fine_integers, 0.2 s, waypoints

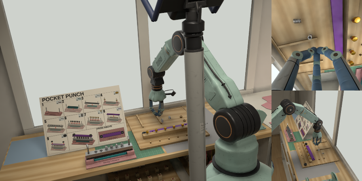R 569 -11 81, 1 -1 -100, -57 82 -1, 0, tips 0 -7 148, 7 4 148, -7 4 147. Base. Camera -601 646 787, 84 -38 -38, -44 -90 -7
56875,-1056,8079,-9329,29938,-176,13,0,-745,14785,694,444,14758,-738,421,14736,0,0,0

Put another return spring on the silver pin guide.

57151,-1642,9299,-9324,29932,-166,579,0,-1194,14677,1093,640,14654,-1087,623,14635,0,0,0
